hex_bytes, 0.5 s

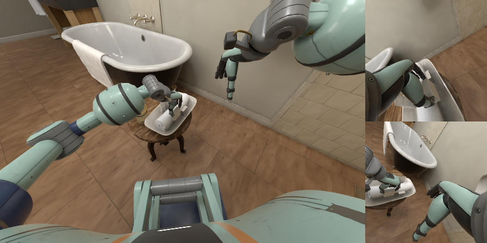R 137 231 353, 0 100 0, -10 0 99, 96, tips 15 -12 123, 21 106 124, 4 106 125, -13 107 122. L -33 437 438, 0 100 0, -51 0 -86, 32, tips 15 -14 124, 15 -77 125, 6 -45 63, -10 -42 56. Camera 1002, 0 77 64, 100 0 0

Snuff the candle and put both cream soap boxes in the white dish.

8008008008008008000008008008008008008008008008008008008008058018F77FD8017E4D2E800800800800800800800800800800800800
